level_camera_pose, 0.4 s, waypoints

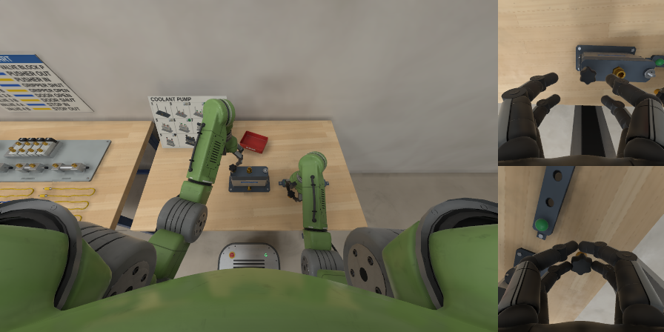R 215 736 285, 0 100 0, 46 0 -89, 0, tips 18 -11 142, 18 4 140, -18 23 146, -18 -23 146. L -89 597 375, 0 100 -1, 100 0 1, 67, tips 18 42 147, 18 -41 147, -18 -40 147, -18 40 147. Base. Head 0 60. Camera 844, 0 87 50, 100 0 0
R554684321500600500546500411000t500500500i500500500m500500500r500500500 L478649344500600499600500501067t500500500i500500500m500500500r500500500 B500500500 E500500

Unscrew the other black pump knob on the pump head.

R555696320500600500537500407000t500504498i500495498m500474489r500526489 L481653347500600499600500501050t500494500i500505500m500505500r500495500
